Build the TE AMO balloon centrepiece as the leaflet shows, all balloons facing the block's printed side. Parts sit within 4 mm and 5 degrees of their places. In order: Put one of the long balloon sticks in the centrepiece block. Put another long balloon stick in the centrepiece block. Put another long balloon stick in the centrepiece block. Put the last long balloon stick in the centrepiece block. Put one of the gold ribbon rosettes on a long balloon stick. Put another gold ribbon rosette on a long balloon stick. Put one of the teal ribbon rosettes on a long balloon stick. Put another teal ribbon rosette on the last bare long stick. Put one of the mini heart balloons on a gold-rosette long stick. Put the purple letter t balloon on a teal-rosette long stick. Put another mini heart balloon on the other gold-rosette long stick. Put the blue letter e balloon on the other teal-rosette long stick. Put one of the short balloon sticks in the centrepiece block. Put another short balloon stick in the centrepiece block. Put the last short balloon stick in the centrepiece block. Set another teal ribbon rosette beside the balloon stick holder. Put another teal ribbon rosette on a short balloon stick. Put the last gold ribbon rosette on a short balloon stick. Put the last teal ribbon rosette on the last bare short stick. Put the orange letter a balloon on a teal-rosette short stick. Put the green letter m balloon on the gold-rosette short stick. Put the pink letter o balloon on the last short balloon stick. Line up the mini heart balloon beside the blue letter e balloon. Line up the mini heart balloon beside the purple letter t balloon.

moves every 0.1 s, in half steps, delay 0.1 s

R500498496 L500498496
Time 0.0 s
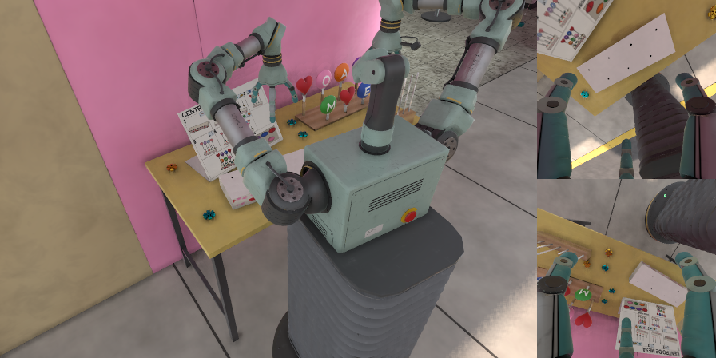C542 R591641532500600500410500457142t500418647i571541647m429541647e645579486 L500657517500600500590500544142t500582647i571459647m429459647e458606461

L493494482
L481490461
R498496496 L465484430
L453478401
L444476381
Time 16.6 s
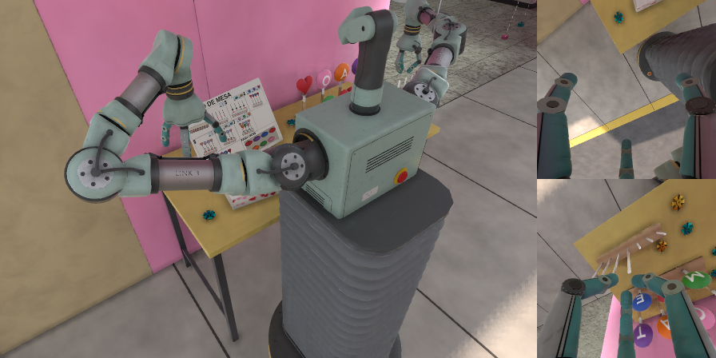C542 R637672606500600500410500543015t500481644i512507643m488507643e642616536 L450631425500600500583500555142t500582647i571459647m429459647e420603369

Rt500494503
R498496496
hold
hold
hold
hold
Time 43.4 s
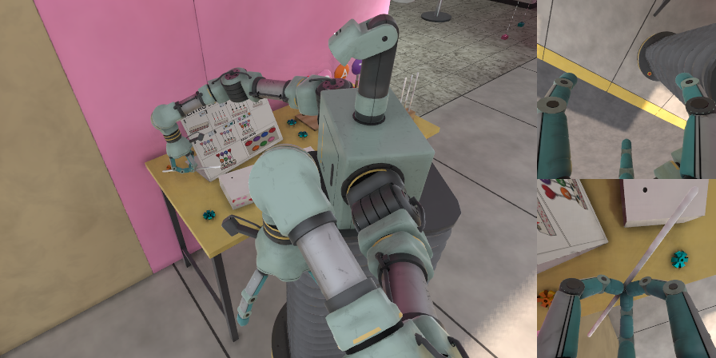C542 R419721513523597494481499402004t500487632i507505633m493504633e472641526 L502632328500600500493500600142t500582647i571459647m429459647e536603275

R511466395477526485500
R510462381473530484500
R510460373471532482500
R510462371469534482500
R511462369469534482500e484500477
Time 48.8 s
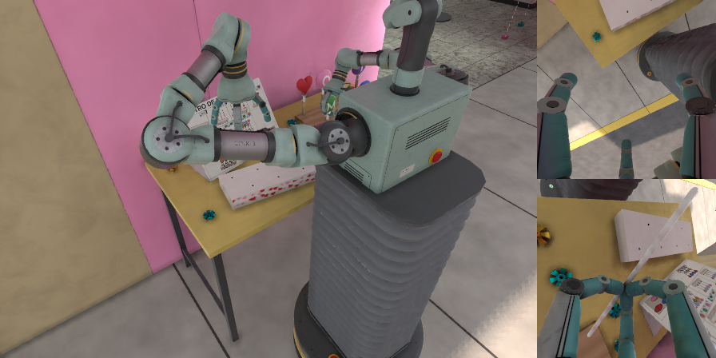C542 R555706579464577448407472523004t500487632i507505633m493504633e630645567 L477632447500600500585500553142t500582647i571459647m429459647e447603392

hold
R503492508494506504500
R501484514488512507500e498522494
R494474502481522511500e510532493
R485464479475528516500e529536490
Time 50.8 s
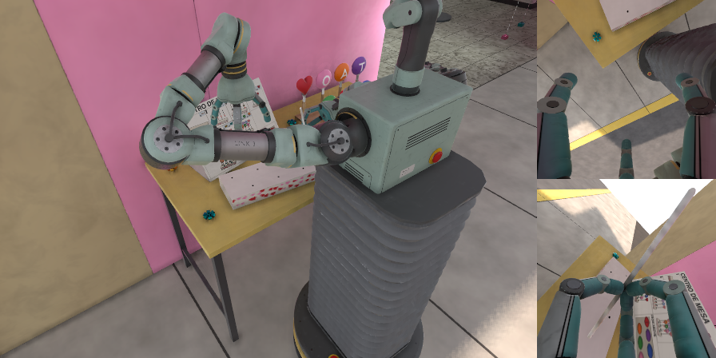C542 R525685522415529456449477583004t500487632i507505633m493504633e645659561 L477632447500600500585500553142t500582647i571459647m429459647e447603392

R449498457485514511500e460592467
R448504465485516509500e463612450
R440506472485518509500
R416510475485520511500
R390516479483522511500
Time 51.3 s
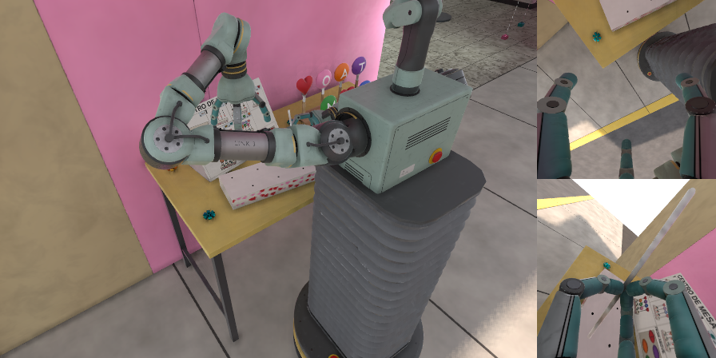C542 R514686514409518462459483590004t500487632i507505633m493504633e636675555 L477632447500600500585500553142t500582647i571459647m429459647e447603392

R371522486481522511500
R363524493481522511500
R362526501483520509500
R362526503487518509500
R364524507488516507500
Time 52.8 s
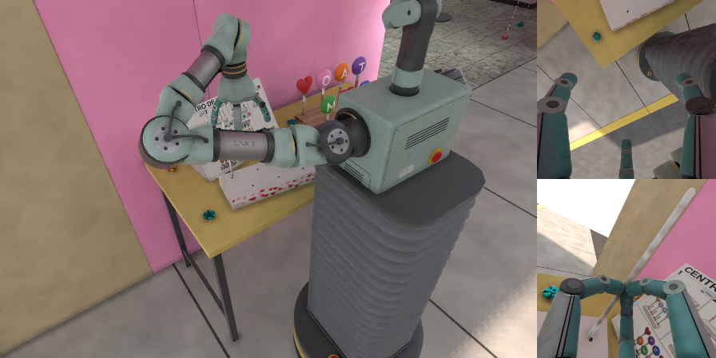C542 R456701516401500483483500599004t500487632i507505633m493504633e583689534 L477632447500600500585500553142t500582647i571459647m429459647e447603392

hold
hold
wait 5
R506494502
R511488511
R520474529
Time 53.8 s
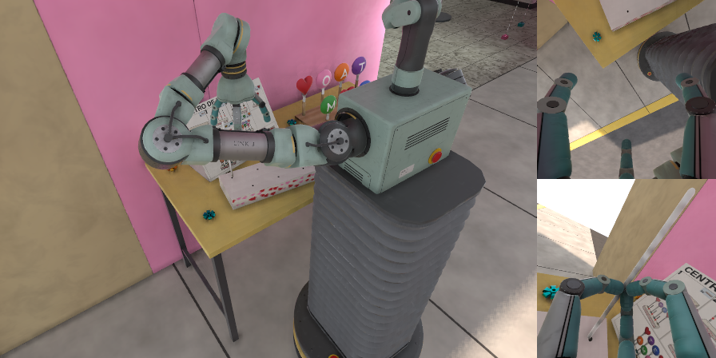C542 R456701517401500483483500599004t500487632i507505633m493504633e583689534 L477632447500600500585500553142t500582647i571459647m429459647e447603392

R533456552
R549436573502500502500
R564418590
R579398601
R593382604
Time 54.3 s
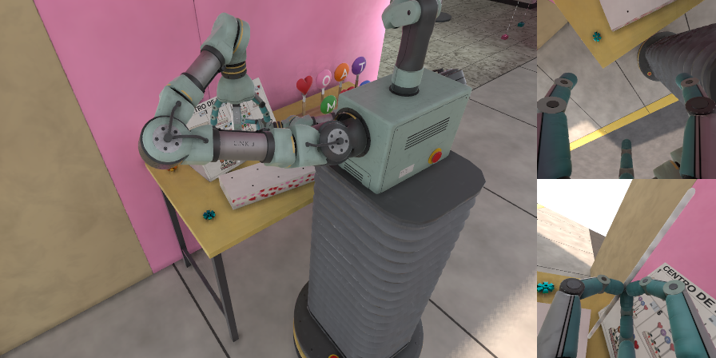C542 R465688532401500483483499599004t500487632i507505633m493504633e593680547 L477632447500600500585500553142t500582647i571459647m429459647e447603392

R607368599
R616362589
R623360576
R624366560
R619376542498500500500
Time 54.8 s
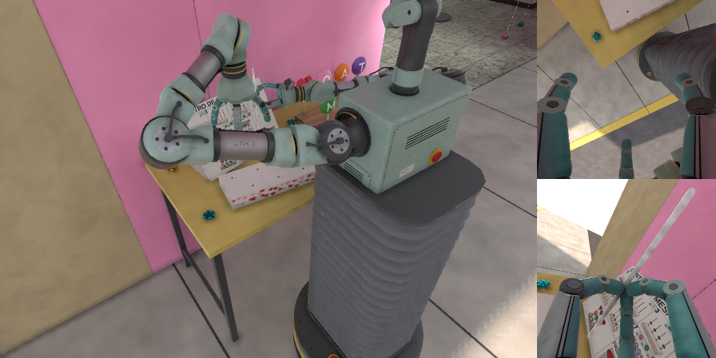C542 R486664549401500483483499599004t500487632i507505633m493504633e612663561 L477632447500600500585500553142t500582647i571459647m429459647e447603392

R608392527
R591410514
R572430505498500500500
R548452499
R528474496
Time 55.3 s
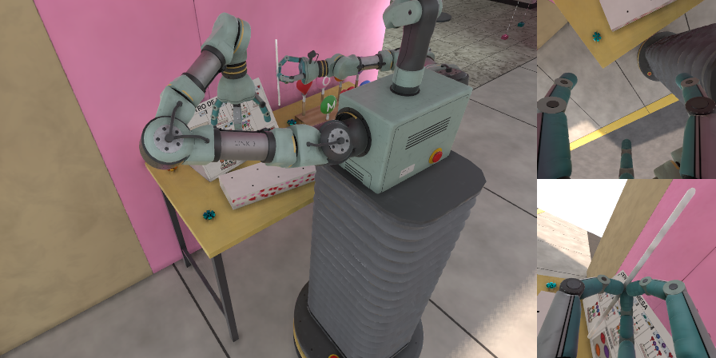C542 R506645555401500484484500599004t500487632i507505633m493504633e634642567 L477632447500600500585500553142t500582647i571459647m429459647e447603392

R512488495500500500500
hold
hold
hold
hold
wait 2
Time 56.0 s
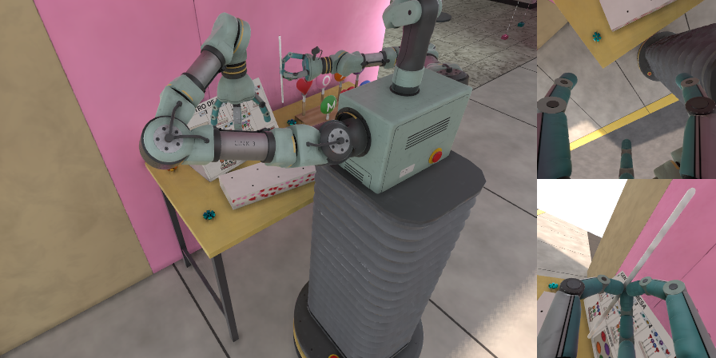C542 R507643554401500484484500599004t500487632i507505633m493504633e636642567 L477632447500600500585500553142t500582647i571459647m429459647e447603392

R502496498500502500500
R502498500
Re498536494
Re497538492
R506498498e497548490
R506498496500498500500e497546490
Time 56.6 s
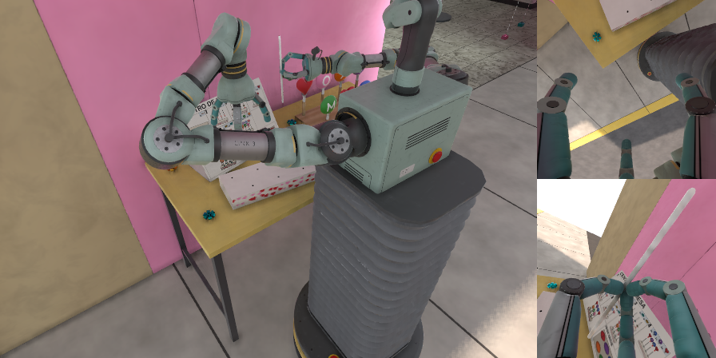C542 R507643555401500485485500599004t500487632i507505633m493504633e636645566 L477632447500600500585500553142t500582647i571459647m429459647e447603392

Re498522494
hold
hold
hold
hold
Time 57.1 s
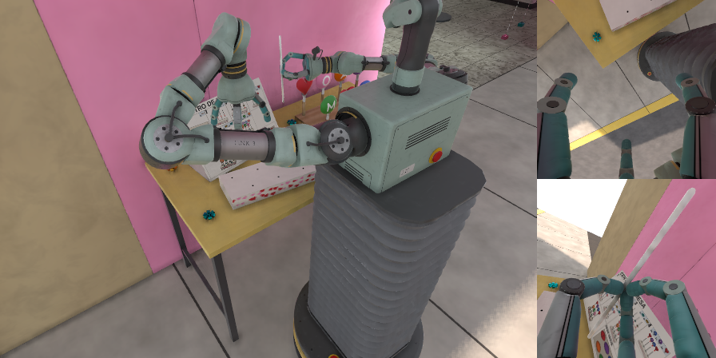C542 R507644555401500484484500599004t500487632i507505633m493504633e636650565 L477632447500600500585500553142t500582647i571459647m429459647e447603392

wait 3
R503498492
hold
hold
R502496496
hold
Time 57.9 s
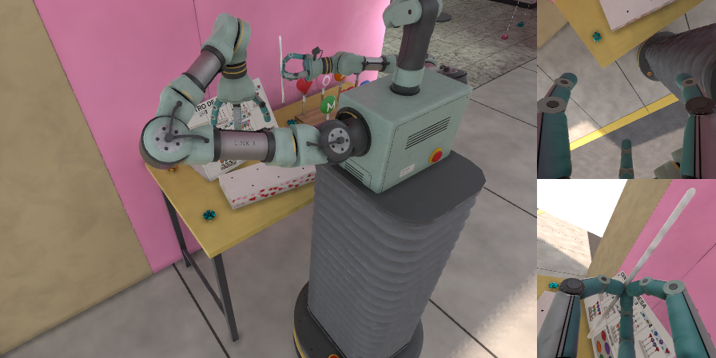C542 R507644554401500484484500599004t500487632i507505633m493504633e636650565 L477632447500600500585500553142t500582647i571459647m429459647e447603392

hold
R498500494510502501500
R493504488520504501500
R489510485532506500500
R485514483538508500500
R483516485544508501500
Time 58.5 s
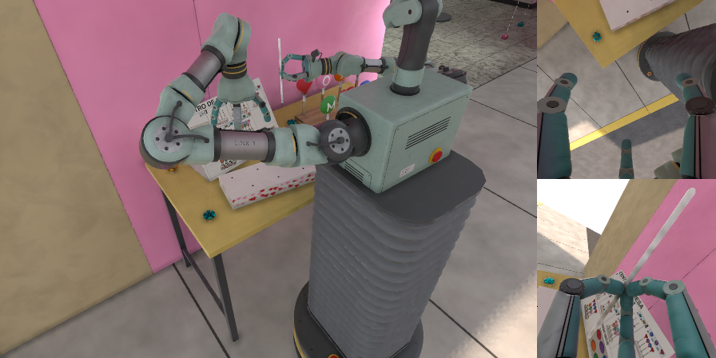C542 R506645553401502486486489598004t500487632i507505633m493504633e633656564 L477632447500600500585500553142t500582647i571459647m429459647e447603392

R483518483548508501500
R483518485550508501500
R483518483550508499500
R483516481548506499500
R481514481548506499500
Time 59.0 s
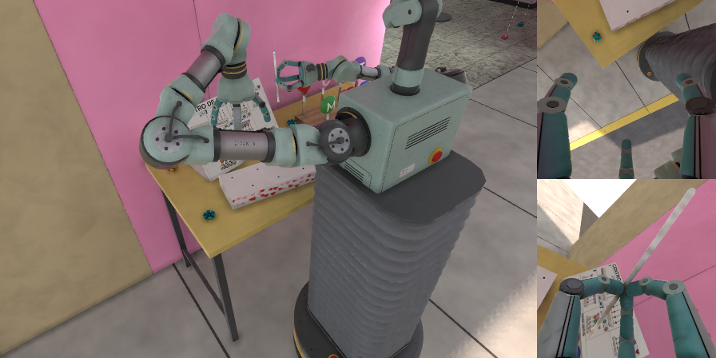C542 R502649550400506492491456590004t500487632i507505633m493504633e627664561 L477632447500600500585500553142t500582647i571459647m429459647e447603392

R481516481548506499500
R481516483550506499500
R483516483550504497500
R483516483550504497500e474500500
R483516483550502497500e476498502
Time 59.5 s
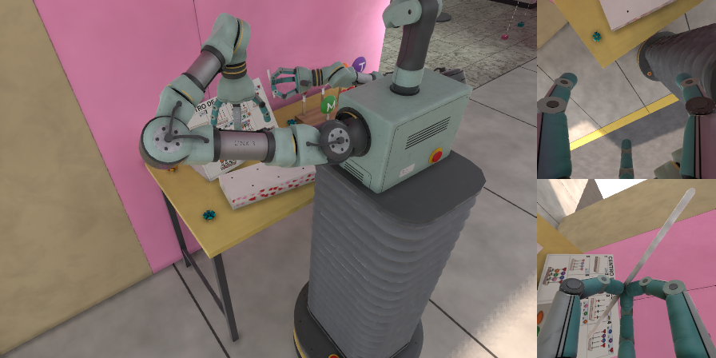C542 R498653547400509498492431572004t500487632i507505633m493504633e623668560 L477632447500600500585500553142t500582647i571459647m429459647e447603392

R483516483550502497500
R483516483550502497500
R483514483550502497500
R483512483550502497500
R483512483550502495500
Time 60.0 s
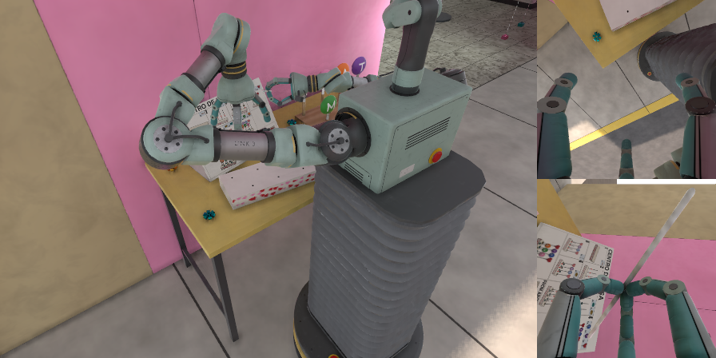C542 R493657544401512503491411544004t500487632i507505633m493504633e618668560 L477632447500600500585500553142t500582647i571459647m429459647e447603392

R483514483550502495500
R483516483550500495500
R485518483550500495500
R485516483548500495500
R485514483548500495500
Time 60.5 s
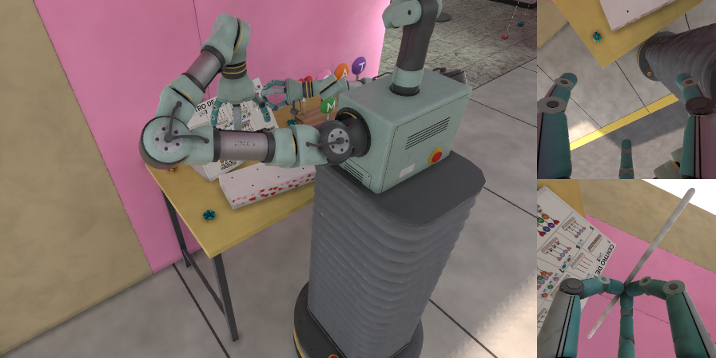C542 R489661541401513508488401510004t500487632i507505633m493504633e612668559 L477632447500600500585500553142t500582647i571459647m429459647e447603392

R485514485550500495500
R483512485550498495500e472486502
R485514485550498495500e472484502
R485514485548498495500
R485514483548498495500
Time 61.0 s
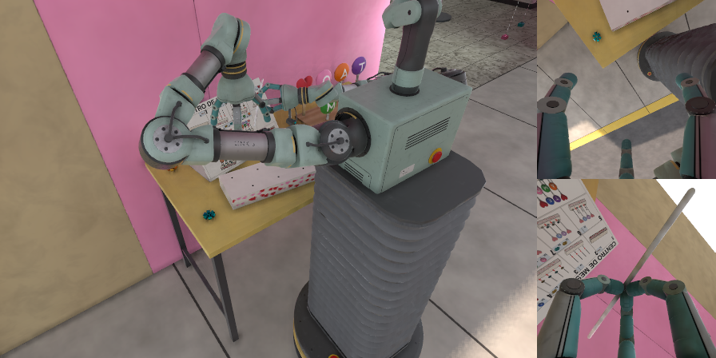C542 R485664538402514513484404476004t500487632i507505633m493504633e607667559 L477632447500600500585500553142t500582647i571459647m429459647e447603392

R485514483550498495500
R487514485550498493500
R487512485550498493500
R485512485550498493500
R485512485550498493500
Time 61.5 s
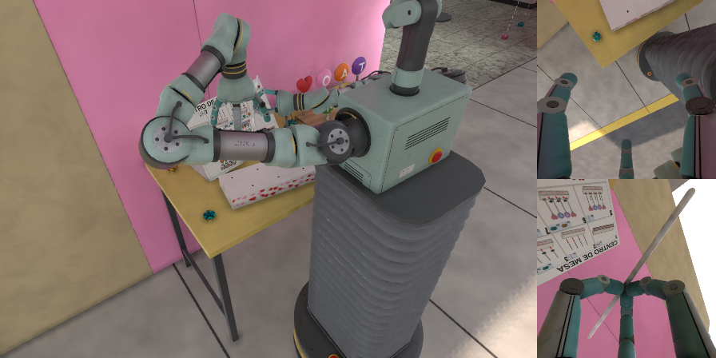C542 R482668535402513516480419445004t500487632i507505633m493504633e601665559 L477632447500600500585500553142t500582647i571459647m429459647e447603392

R485514485550498495500e470482498
R487512487548498495500
R487512487548496495500
R487512485548496493500
R485512487550496493500
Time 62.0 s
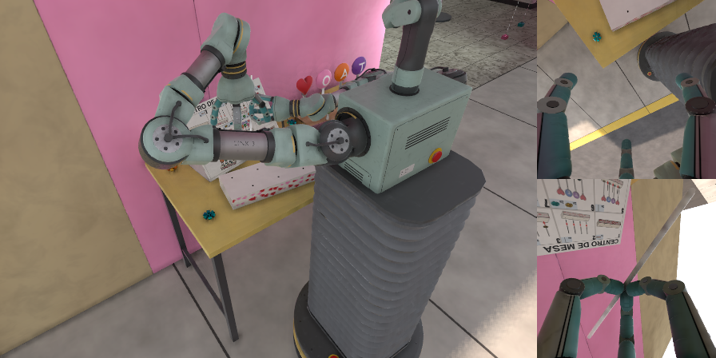C542 R478671533402512519478444420004t500487632i507505633m493504633e596662558 L477632447500600500585500553142t500582647i571459647m429459647e447603392

R485514487550496493500
R487512487550496493500
R487512487550496493500
R487512485550496493500e468480494
R487512485550496495500e465480492
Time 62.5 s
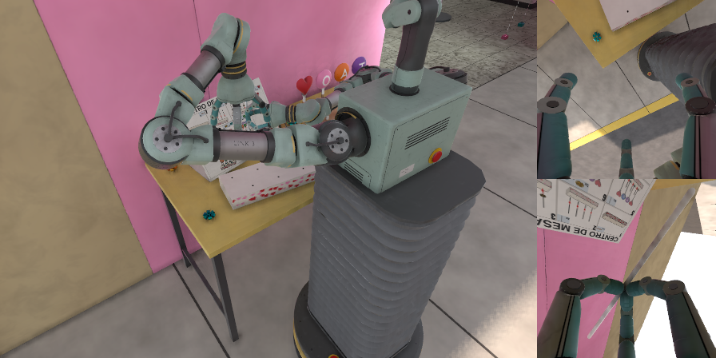C542 R475674531403511520478476405004t500487632i507505633m493504633e590658558 L477632447500600500585500553142t500582647i571459647m429459647e447603392

R487512489546496495500e468476494
R491508493532498496500
hold
hold
R504498498502500500500
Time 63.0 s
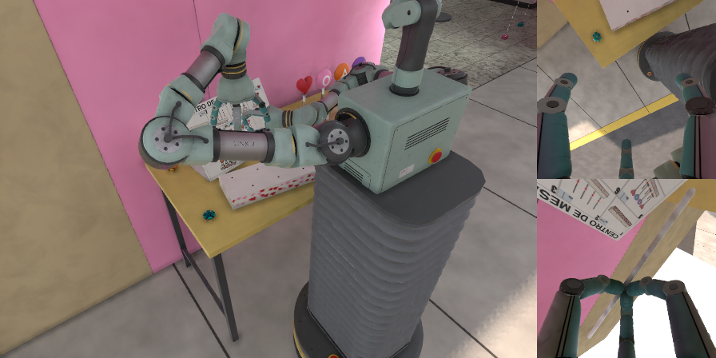C542 R472676529402509520480504402004t500487632i507505633m493504633e585654557 L477632447500600500585500553142t500582647i571459647m429459647e447603392

hold
hold
R498502494516498499500
R491504493532496496500
R487508491544496495500
R487508491548496495500
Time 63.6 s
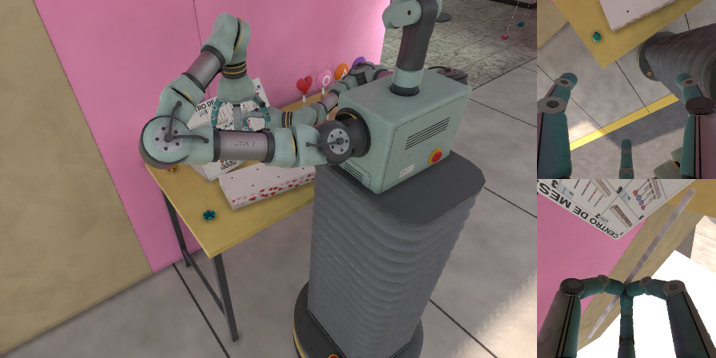C542 R471677528402508520481511402004t500487632i507505633m493504633e583654556 L477632447500600500585500553142t500582647i571459647m429459647e447603392

R489510489550496495500
R489510489550496495500e467476488
R489510489550496495500e467474488
R489510489550496495500e465472486
R489510489550496493500e469478486
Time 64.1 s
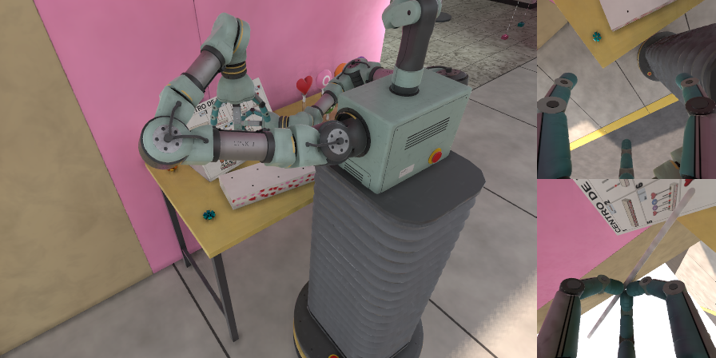C542 R468679526402505520485544412004t500487632i507505633m493504633e577650554 L477632447500600500585500553142t500582647i571459647m429459647e447603392

R489508489550496495500e467476484
R491510489548496495500
R491510489548494495500
R491510491548494495500
R491510491550494495500
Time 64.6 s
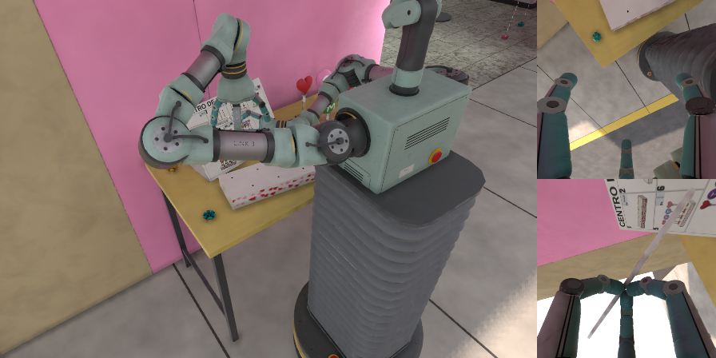C542 R465682524402503518490572432004t500487632i507505633m493504633e571645551 L477632447500600500585500553142t500582647i571459647m429459647e447603392

R491510491550494495500
R491510491550496497500
R491510493550496497500e481496485
R491508493550494497500e487502489
R494508494548494497500e493510492
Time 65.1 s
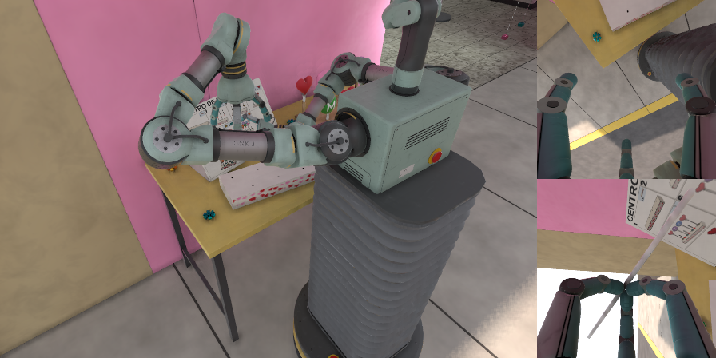C542 R463685522401501515495592461004t500487632i507505633m493504633e566642548 L477632447500600500585500553142t500582647i571459647m429459647e447603392

R493508492548494497500e493512492
R493508492548494497500e498516494
R493508492550494497500e491514491
R495508492550494499500e498516494
R495508492550494499500e498514494
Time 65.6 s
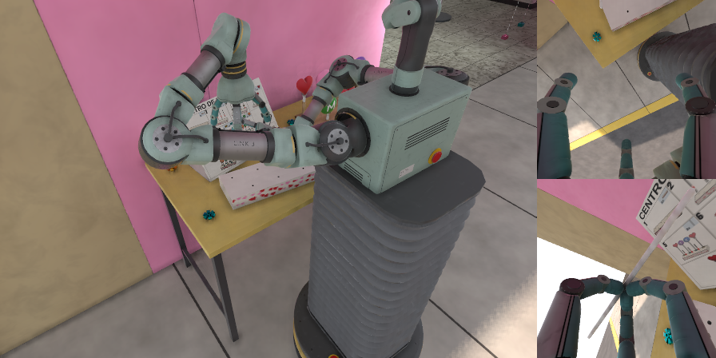C542 R461687521401499510499600498004t500487632i507505633m493504633e565645547 L477632447500600500585500553142t500582647i571459647m429459647e447603392

R495508492550494499500e498516494
R496506494550494499500e504518498
R496508494548494499500e502518496
R496508496548494499500e504516498
R496506496548494501500e500512496
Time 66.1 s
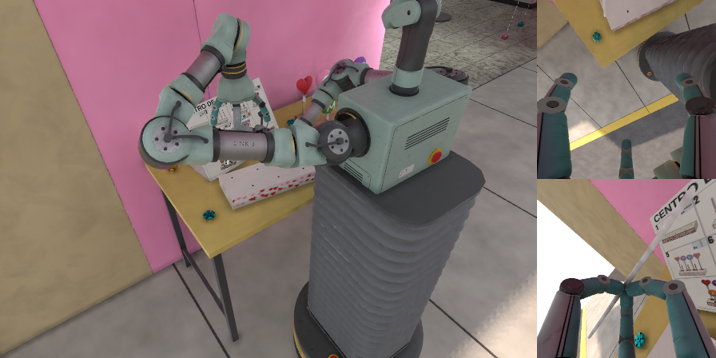C542 R459689519400498506500596529004t500487632i507505633m493504633e565648546 L477632447500600500585500553142t500582647i571459647m429459647e447603392

R498506496550494501500e500510496
R498506496550494501500e500510496
R498506496550492501500e498508496
R496506496548492501500e498506496
R496506498548492501500
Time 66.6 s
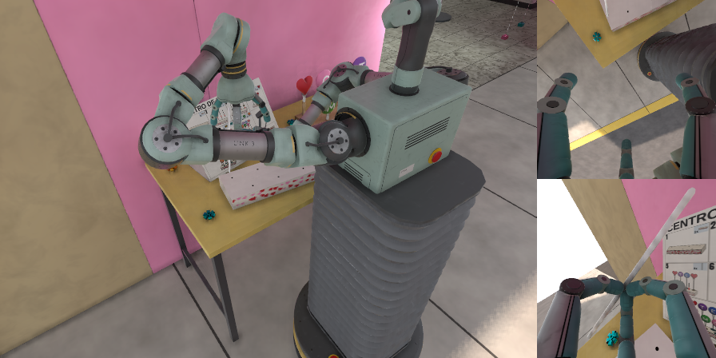C542 R458691519400497501498580560004t500487632i507505633m493504633e566650546 L477632447500600500585500553142t500582647i571459647m429459647e447603392

R498506496548492501500e498506496
R498506496548494503500
R500506498548494503500e506514500
R500506498550492503500
R500506498550492503500e504512500
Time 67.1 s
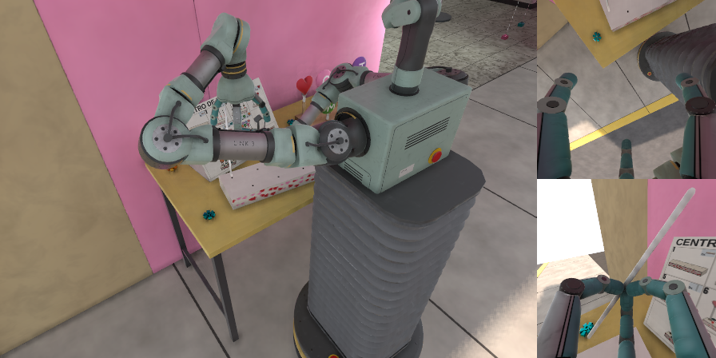C542 R457693518400497495494555583004t500487632i507505633m493504633e565651545 L477632447500600500585500553142t500582647i571459647m429459647e447603392

R498506498550492503500e502510498
R498506498548492503500e502514498
R500506498548492505500
R502506498546492505500
R502508498544492505500e498504496
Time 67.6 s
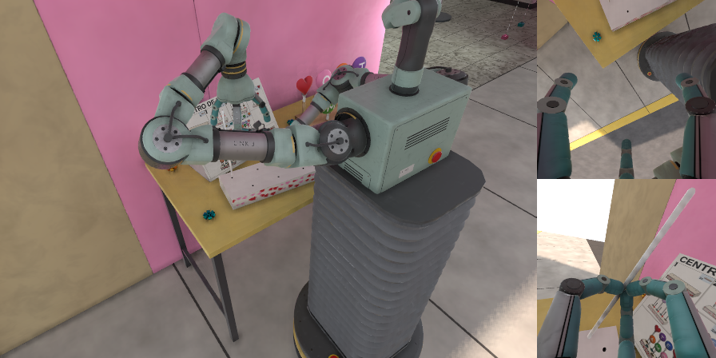C542 R456695517401499488488519597004t500487632i507505633m493504633e566652545 L477632447500600500585500553142t500582647i571459647m429459647e447603392

R500518500532494504500e501522492
R502532500520496501500e501534488
R502528500510498501500
hold
hold
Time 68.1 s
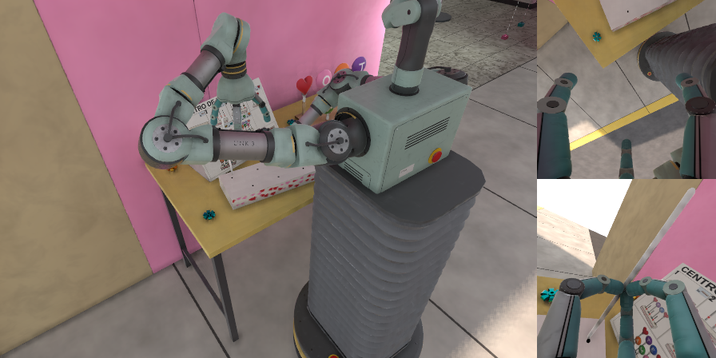C542 R455700517401500484484501599004t500487632i507505633m493504633e566656544 L477632447500600500585500553142t500582647i571459647m429459647e447603392

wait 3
R504498500
R504498502
R504498504
hold
hold
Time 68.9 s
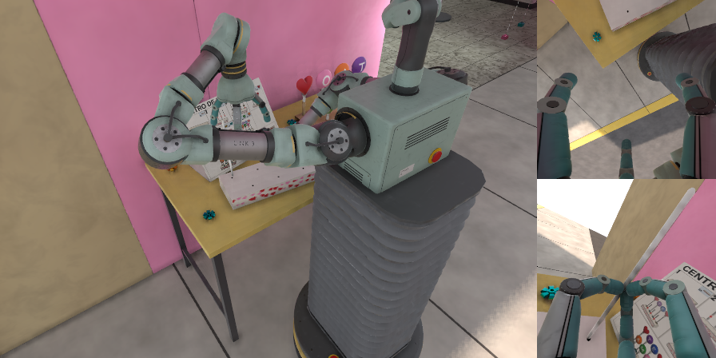C542 R455701518401500484484500599004t500487632i507505633m493504633e566657544 L477632447500600500585500553142t500582647i571459647m429459647e447603392

hold
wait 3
R500504500
R498514500e497522488
R498520500e503530488
R500522500e503532488
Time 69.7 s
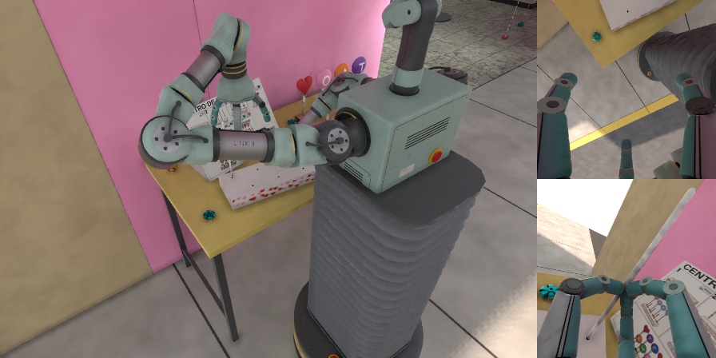C542 R455702518401500484484500599004t500487632i507505633m493504633e566658543 L477632447500600500585500553142t500582647i571459647m429459647e447603392

R502520500e501526488
R502518500e499522488
R502510500
hold
hold
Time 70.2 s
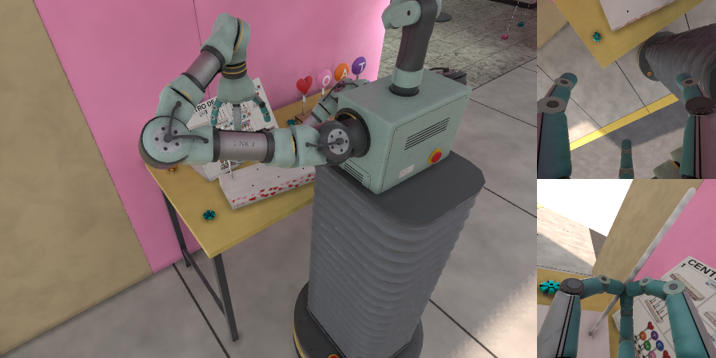C542 R455707518401500484484500599004t500487632i507505633m493504633e567663541 L477632447500600500585500553142t500582647i571459647m429459647e447603392

hold
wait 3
R508514497502500504500
R512530495504500506500
R514538495502500506500
R510532497
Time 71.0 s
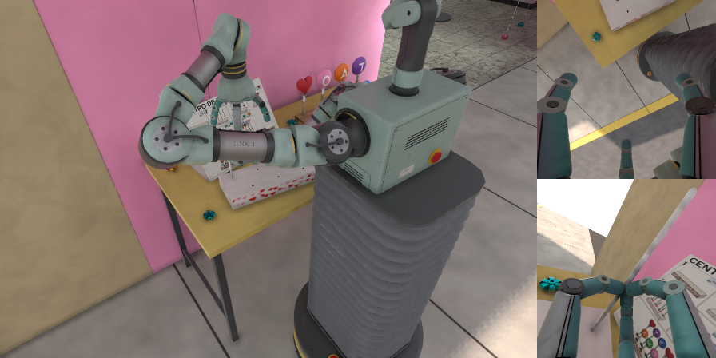C542 R456711518401498484484499599004t500487632i507505633m493504633e567667539 L477632447500600500585500553142t500582647i571459647m429459647e447603392

R506518498
hold
hold
R504498498
hold
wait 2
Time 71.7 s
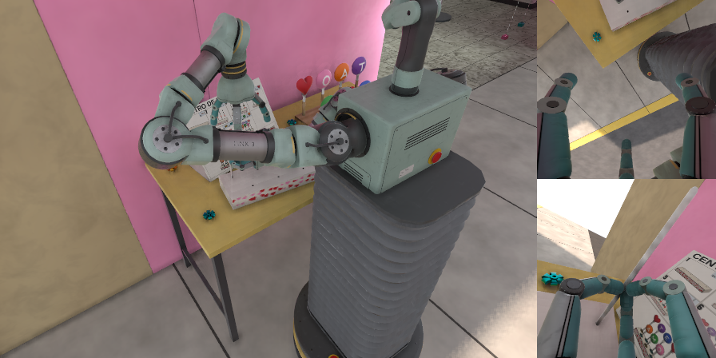C542 R456713518401497484484499599004t500487632i507505633m493504633e567669538 L477632447500600500585500553142t500582647i571459647m429459647e447603392

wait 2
Rt500502499i497497497m503498497
Rt500497500i504502499m496502499
Rt500490501i512506500m488507500
Rt500488501i515508500m486508500
Rm488506501
Rt500496500m494503500
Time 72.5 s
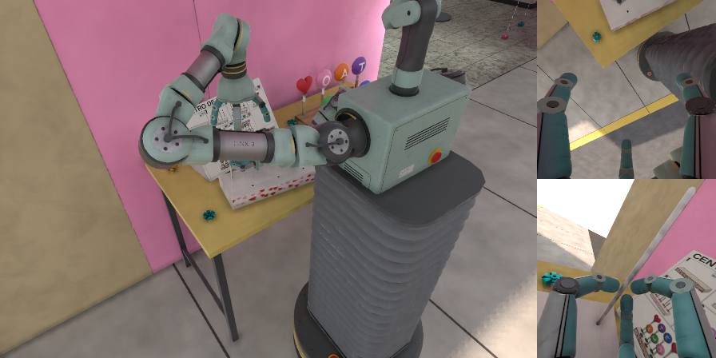C542 R456713518401497484484499599022t500479633i515509632m485509632e567669538 L477632447500600500585500553142t500582647i571459647m429459647e447603392

hold
hold
hold
hold
R514496501
R536498506
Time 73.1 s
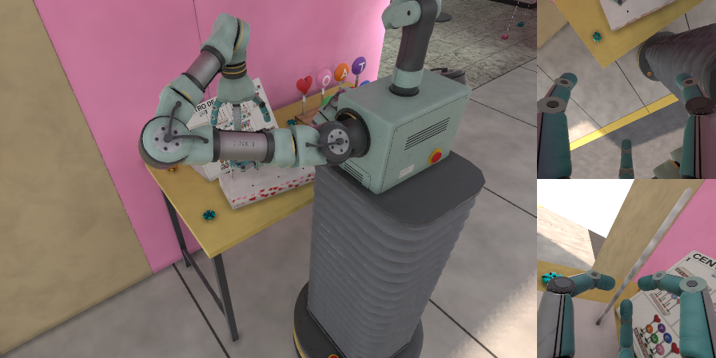C542 R456713518401497484484499599034t500475633i522513632m479512632e567669538 L477632447500600500585500553142t500582647i571459647m429459647e447603392

R557498510
R567500512
R559498510500500502500
hold
R518496501
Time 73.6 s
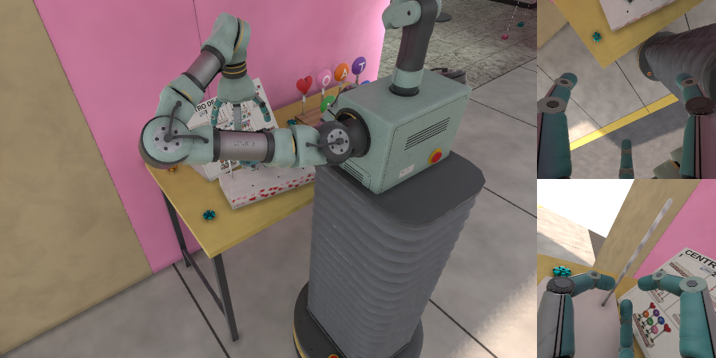C542 R466714520401497484484499599034t500475633i522513632m479512632e575669544 L477632447500600500585500553142t500582647i571459647m429459647e447603392

hold
hold
hold
R506488500
R506478500
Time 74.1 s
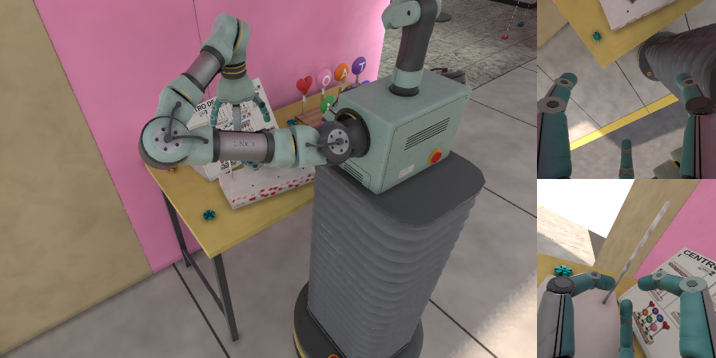C542 R467714520401497484484498599034t500475633i522513632m479512632e576669545 L477632447500600500585500553142t500582647i571459647m429459647e447603392

R504468498
R502468498
R500476498
hold
hold
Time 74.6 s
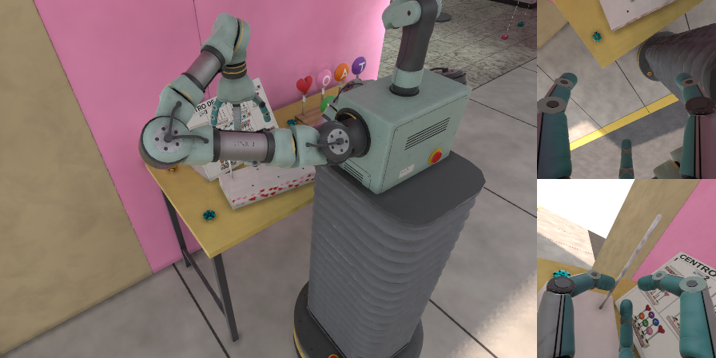C542 R467709520401496484484498599034t500475633i522513632m479512632e577667547 L477632447500600500585500553142t500582647i571459647m429459647e447603392

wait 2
Rt500498502i502501502m498501502
Rt500487510i512507511m487507511
Rt500471515i530517516m469518516
Rt500457512i540523512m459524512
Rt500458504i536521504m464521504
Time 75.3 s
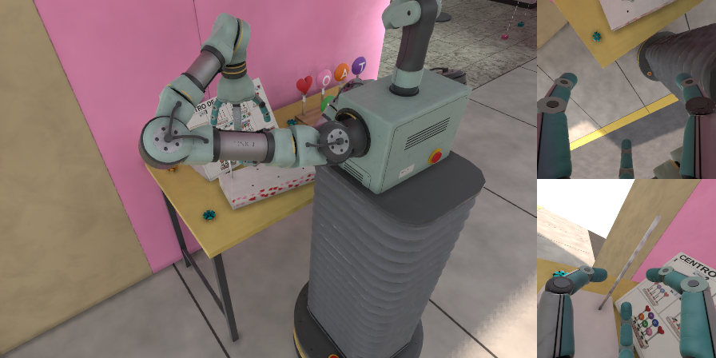C542 R467709520401496484484498599077t500455646i541524647m459523647e577666547 L477632447500600500585500553142t500582647i571459647m429459647e447603392

Ri523513498m478513498
Rt500486498
hold
hold
R504496500m499501500
R504496504498502498500e494492500
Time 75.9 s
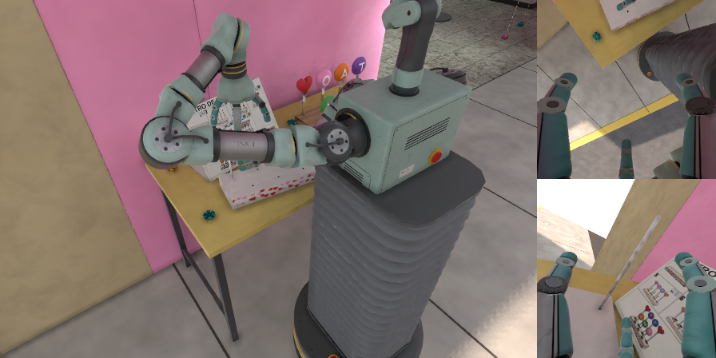C542 R467709520401496484484498599142t500418647i570541647m429541647e577666547 L477632447500600500585500553142t500582647i571459647m429459647e447603392

R507494512494504496500e498490504
R510494523488506495500e503488508
R514492535480510493500e511486513
R519490549473514492500e517484519
R524488559467516490500e522480523
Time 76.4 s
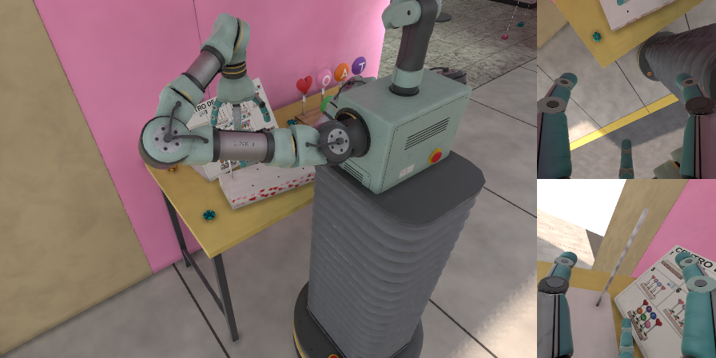C542 R469708525401499489489509599142t500418647i570541647m429541647e578664550 L477632447500600500585500553142t500582647i571459647m429459647e447603392

R529488570461520489500e528474528
R535486578453524487500e530472530
R542486585445528486500e536466534
R548484591439532486500e547460537
R556484595435534484500e551458539
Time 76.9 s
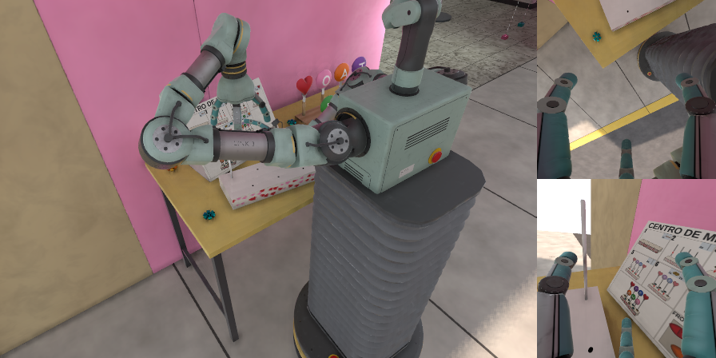C542 R475707540400506503505538593142t500418647i570541647m429541647e584659555 L477632447500600500585500553142t500582647i571459647m429459647e447603392

R566484596429538485500e555454539
R574484595423542487500e561450538
R584484593419546489500e564446536
R592482586415548492500e568444534
R597480578411552494500e574442531
